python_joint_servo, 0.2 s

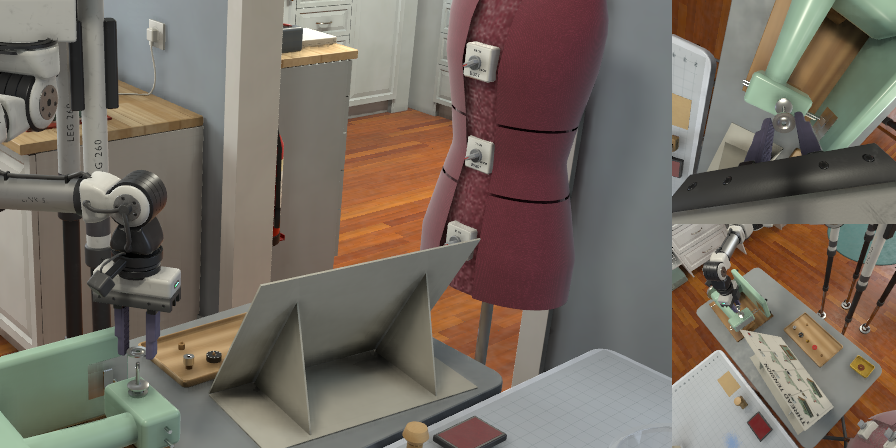R joints 39 85 -85 94 86 -95 -91, 780 70 185, 0 0 -100, -57 -82 0, 30. Torso joints 665. Base. Camera 2052 -250 901, -84 41 -37, 41 91 7
arm.servo_j([0.685, 1.490, -1.487, 1.632, 1.498, -1.659, -1.593])
arm.gripper.move(0.030)
torso.move(0.665)
base.move(0.000, 0.000, 0.000)

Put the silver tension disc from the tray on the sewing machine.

arm.servo_j([0.687, 1.478, -1.497, 1.635, 1.482, -1.649, -1.592])
arm.gripper.move(0.027)
